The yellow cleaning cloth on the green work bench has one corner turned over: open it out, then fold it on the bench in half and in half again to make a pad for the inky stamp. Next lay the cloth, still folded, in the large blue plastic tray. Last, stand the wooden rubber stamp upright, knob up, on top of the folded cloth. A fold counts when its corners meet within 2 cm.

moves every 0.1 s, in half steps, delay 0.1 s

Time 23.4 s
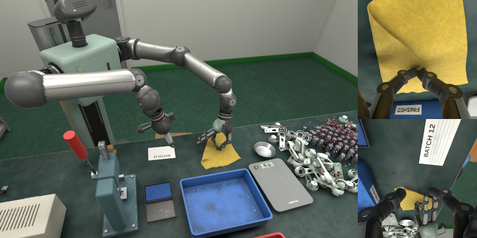C541 R489655395529595510467500594036t500472644i523602629m500526647r477602629e398573362 L547686413491593463598503481000t500507646i523397629m500494649r477397629e500605492

L498504501t500490495i500506505m500516492r500506505
L499504503t500492496i500506505m500514494r500506505
L499504503t500491496i500506505m500515493r500506505
Lt500490496i500506505m500517492r500506505
L501504502t500488495i500507505m500519491r500507505
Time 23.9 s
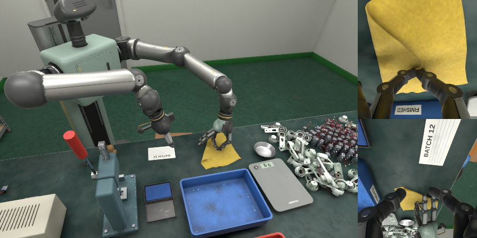C541 R488655395529595510467500594036t500472644i523602629m500526647r477602629e398573362 L548687413490593463598503481000t500506645i523404635m500494648r477404635e499606491

Lt500487494i500507504m500521489r500507504
L501504502t500486493i500507504m500523488r500507504
L501504502i500507504m500524487r500507504
L501504502i500507504r500507504
L501504502i500507504r500507504
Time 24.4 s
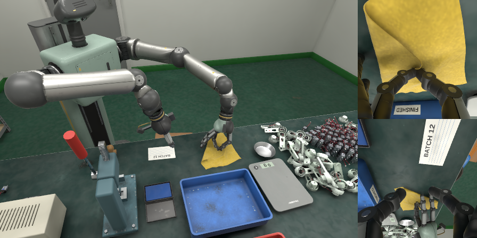C541 R488655395529595510467500594036t500472644i523602629m500526647r477602629e399573362 L548687413490592463598503481000t500506645i523414641m500494648r477414641e499606489

Li500506503r500506503
L501504502i500505502r500505502
hold
hold
hold
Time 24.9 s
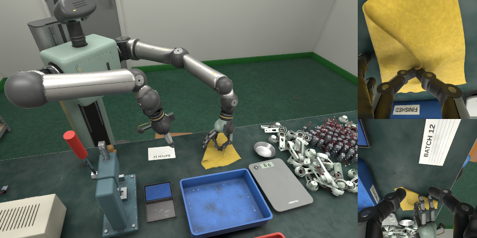C541 R488655395529595510467500594036t500472644i523602629m500526647r477602629e399573362 L549687413490593463598503481000t500506645i523421644m500494648r477423645e498606488

L499502503t500490494i500499500m500519489r500497499
L499500503t500503498i500495498m500503495r500488494
L499498503t500516499i500486492m500487498r500479487
L497494503t500517500i500485491m500482499
L497494503502500499500t500516501i500486491m500483501r500487491
L497494503506498498500i500488490r500492494
L494496502507500497500r500495496
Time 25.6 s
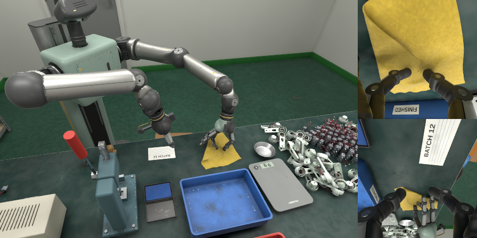C541 R489655395529595510467500594036t500472644i523602629m500526647r477602629e398573362 L549686413490593464598503481022t500520645i523405636m500480646r477402633e498606487

L494496502508500499500t500503500
L496498502508500499500i500496496
L496496500507500497500i500496496
L494496502507500497500
L495496504508500499500
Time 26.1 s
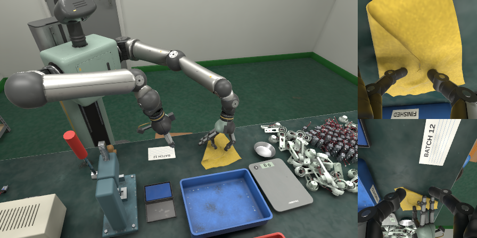C541 R489655395529595510467500594036t500472644i523602629m500526647r477602629e398573362 L549686413492595471598503481032t500526645i523402633m500476647r477397629e493605479

hold
Li500496496
hold
hold
hold
L485504506i500496496
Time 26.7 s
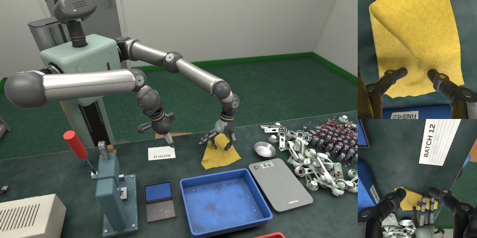C541 R489655395529595510467500594036t500472644i523602629m500526647r477602629e398573362 L549686413492596475598503481032t500526645i523402633m500476647r477397629e491606475

L477504507e516492528
L482502508e519490529
L488502507
L491504504i500496496
Lt500498500i500495496m500502500
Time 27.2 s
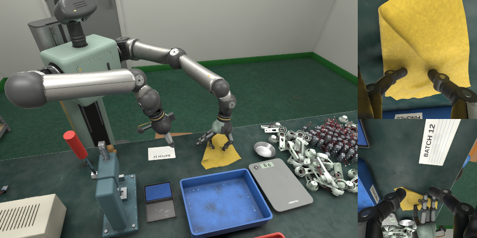C541 R489655396529595510467500594036t500472644i523602629m500526647r477602629e398573362 L546687414493596474598502482032t500526645i523402633m500476647r477397629e494604482

L494502502500500500500t500495500m500505500
L497502503
L499502503t500495500m500505500
L499502503t500494500m500505500
L499502503m500505500
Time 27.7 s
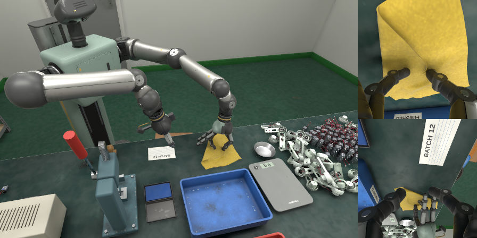C541 R489655395529595510467500594036t500472644i523602629m500526647r477602629e398573363 L547687413493596474598502482024t500523645i523399630m500481647r477397629e494604481

Lt500494500m500505500
L499502503t500494500m500505500
Lt500494500m500505500
L498502501t500494500m500505500
L499504503t500494500m500505500
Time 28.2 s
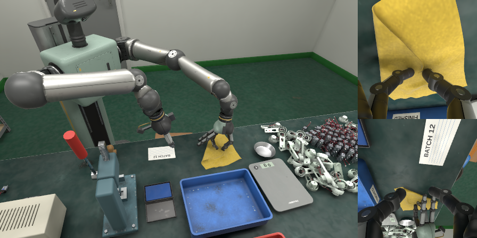C541 R488655395529595510467500594036t500472644i523602629m500526647r477602629e398573363 L548687413493596474598502482010t500516645i523398630m500488647r477397629e493605479

L497502503t500494500m500505500
L497502503t500494500m500505500
L499504503t500494500m500506500
Lt500494500m500506500
L497504503t500494499m500507499
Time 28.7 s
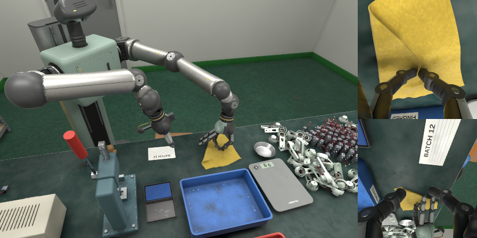C541 R488655395529595510467500594036t500472644i523602629m500526647r477602629e398573363 L550686413493596474598502482000t500510646i523398630m500493648r477397629e492606477

L499504503m500502499
Lt500492497m500512495r500501501
Lt500488494i500503502m500519490r500504503
Lt500485492i500506505m500525487r500507506
Li500508507r500507505
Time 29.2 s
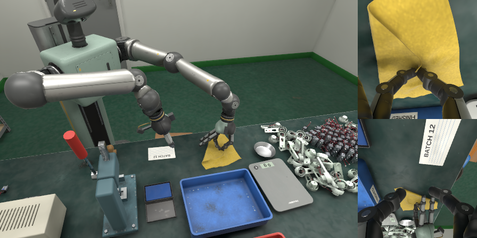C541 R488655395529595510467500594036t500472644i523602629m500526647r477602629e398573363 L550686413493596474598502482000t500507645i523401632m500495647r477400632e491606476

Li500506505r500506505
Li500505503m500521489r500506505
Lt500490495i500502501m500517491r500503502
L496500502t500502498i500496497m500502496r500498498
L494498502t500516500i500491493m500485499r500493494
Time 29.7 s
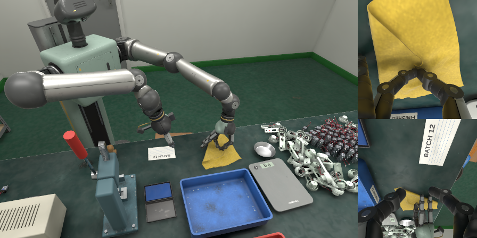C541 R488655395529595510467500594036t500472644i523602629m500526647r477602629e398573363 L550687413493596474598502482000t500507645i523413641m500495647r477408638e491606476

L494496502t500518500i500484487m500479500r500490492
L497492503t500518501i500487490m500480501r500492493
L495492504i500489491r500495496
L493494505i500496496m500495500
L494496507i500499499
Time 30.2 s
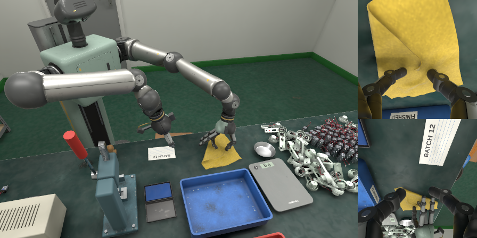C541 R489655395529595510467500594036t500472644i523602629m500526647r477602629e398573362 L550686413493596474598503481033t500526645i523398630m500475647r477397629e491606476

L494496507499500503500
L495498509
L495498509499500503500
L492498508499500503500
L492498508499500503500
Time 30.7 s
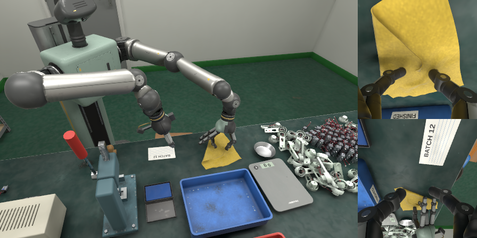C541 R489655395529595510467500594036t500472644i523602629m500526647r477602629e398573362 L550685414491596474598505481036t500528645i523398629m500474647r477397629e491606477

L493498509499500503500
hold
hold
hold
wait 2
L492496506
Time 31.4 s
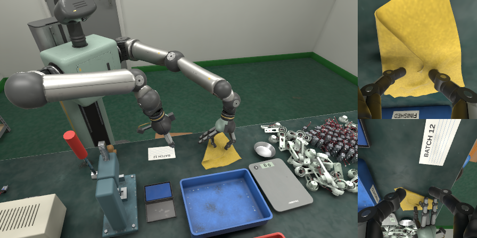C541 R489655395529595510467500594036t500472644i523602629m500526647r477602629e398573362 L549685414489596473598506481036t500528645i523398629m500474647r477397629e492605478

L490496506
hold
hold
hold
L492502506
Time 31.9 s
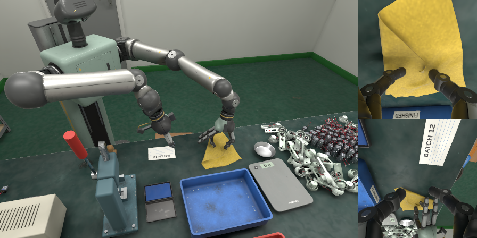C541 R489655395529595510467500594036t500472644i523602629m500526647r477602629e398573362 L548685415489596473598506481036t500528645i523398629m500474647r477397629e493605479

L489506505
L492508506
L493508503
hold
Lt500498500m500502500
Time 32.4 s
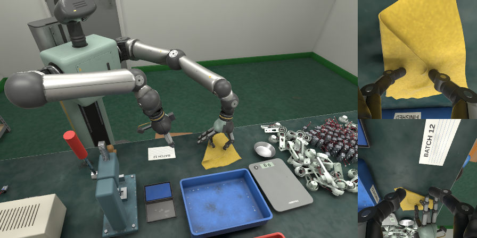C541 R488655395529595510467500594036t500472644i523602629m500526647r477602629e398573362 L548686415490596473598505481036t500527645i523398629m500474647r477397629e494605480

L497506503501500502500t500495500m500505500
hold
L497504503t500496500m500505500
Lt500495500m500505500
L497504503m500505500
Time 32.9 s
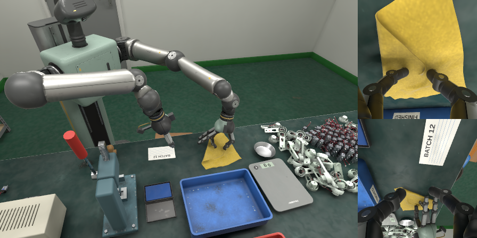C541 R489655395529595510467500594036t500472644i523602629m500526647r477602629e398573363 L549686415490596473598506481027t500524645i523398629m500479647r477397629e493605479

Lt500495500m500505500
L497504503t500495500m500505500
Lm500505500
L495504504t500495500m500505500
L497504503t500495500m500505500
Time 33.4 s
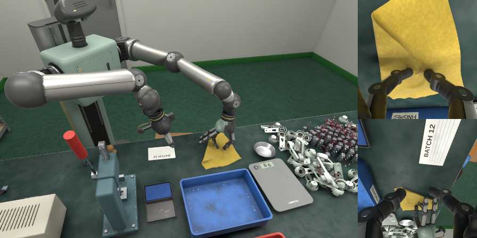C541 R488655395529595510467500594036t500472644i523602629m500526647r477602629e398573363 L550686415489596473598506481015t500519645i523398629m500486647r477397629e492606477

L497504503t500495500m500505500
L497504503t500495500m500505500
L497504503t500495500m500505500
Lt500495500m500505500
L497504503t500495500m500506500
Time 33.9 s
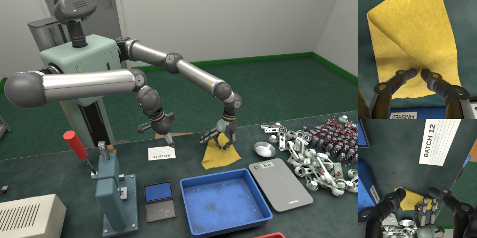C541 R488655395529595510467500594036t500472644i523602629m500526647r477602629e398573363 L551687415489596473598506481003t500514645i523398629m500493647r477397629e491607476

Lt500495500m500506500
L496504502t500495500
L496504502t500494500
L496506502t500497499m500508497
Lt500491496i500503503m500516492r500502502
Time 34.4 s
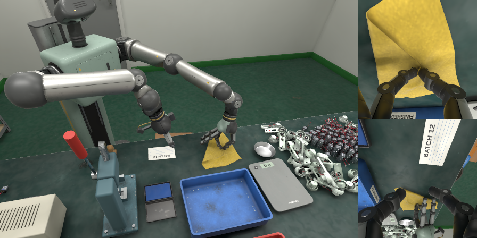C541 R488655396529595510467500594036t500472644i523602629m500526647r477602629e398573363 L552686414489596473598506481000t500511646i523398629m500494649r477397629e490608475

L494506502t500487494i500506505m500523488r500506505
Lt500485493i500506505m500525487r500507506
L493504503i500506505r500507505
L491496504i500506505r500506505
L487484505i500507505r500507505
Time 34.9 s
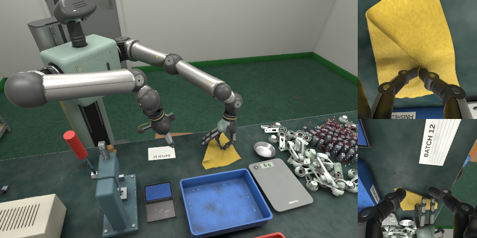C541 R489655395529595510467500594036t500472644i523602629m500526647r477602629e398573363 L552686414489596474598506481000t500511646i523404635m500496648r477405635e490608475

L485476506r500507504
L483472507t500489495i500504503m500518491r500506504
L483472507t500492497i500504503m500513494r500506503e500488500
L485474506i500503502r500506504
L486486504i500500499r500504502
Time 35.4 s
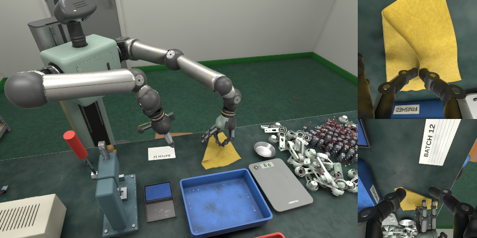C541 R489655395529595510467500594036t500472644i523602629m500526647r477602629e398573362 L549680415489596473598506481000t500511646i523411640m500496648r477414641e492603477

L493494505r500503502
Lr500501500
Lr500501500
hold
L491498504r500502501
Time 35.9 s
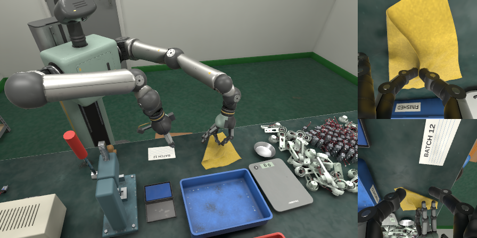C541 R489655395529595510467500594036t500472644i523602629m500526647r477602629e398573362 L548679415489596474598506481000t500511646i523415643m500496648r477418643e492602478

L474488511504504500500
L458476518509510501500e511464526
L449472519512512502500t500491496m500515493e508456525
L446478520512510502500t500492497m500514494e502468514
L446488520512510502500r500501500e499474509
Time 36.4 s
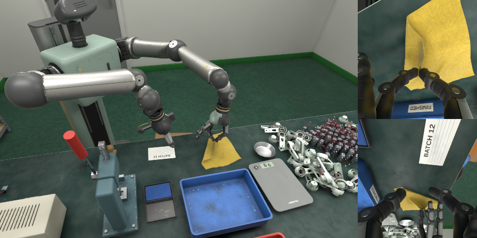C541 R488655396529595510467500594036t500472644i523602629m500526647r477602629e398573362 L540675418487597481596508475000t500511646i523415643m500496648r477420644e494595483

L446496520512512504500e499476509
L446504520512512504500e496484502
L447510518512512502500r500499500
L450516516512510502500
L456518514512510504500
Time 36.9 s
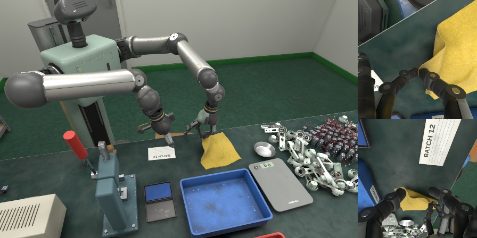C541 R488655395529595510467500594036t500472644i523602629m500526647r477602629e398573363 L526675422483598493593513466000t500511646i523415643m500496648r477420644e495588488

L463522511512512504500e484496472
L468524511513512501500
L470522510513512501500
L470522510510510502500i500495497m500513494
L482514508505506502500t500496497m500506495r500494497
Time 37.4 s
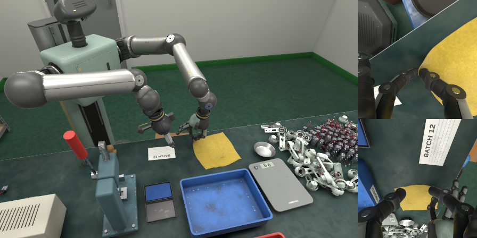C541 R488655395529595510467500594036t500472644i523602629m500526647r477602629e399573362 L516682425481598507589520458000t500511646i523415643m500496648r477420644e492588483

L493504505502502499500t500505499i500490493m500493498r500487492
Lt500511499i500487490m500485498r500486492
L498498501500500500500t500512500i500490492m500484499r500483487
Li500492494r500489491
Lt500504500i500494495m500494500r500492493
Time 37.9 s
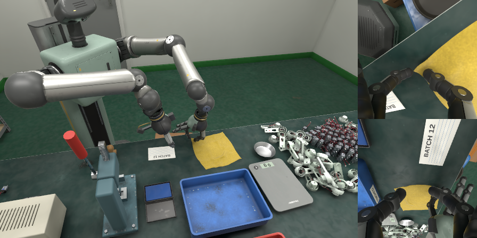C541 R488655395529595510467500594036t500472644i523602629m500526647r477602629e398573362 L515683425481598509588521457020t500520645i523405636m500483646r477403634e492588482

Lr500496497
hold
Li500496496
hold
hold
Li500498498
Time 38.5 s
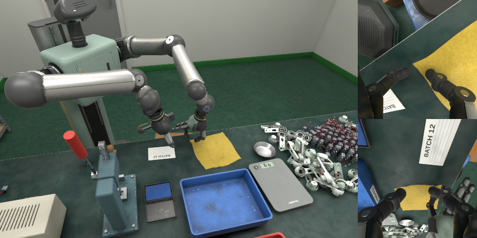C541 R489655395529595510467500594036t500472644i523602629m500526647r477602629e398573362 L515683425481598509588521457025t500522645i523402634m500479646r477397629e492588482

Li500495496
L501498502
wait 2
Li500498498
hold
L499494503t500502500m500498500
L499470503t500506500i500498498m500495500
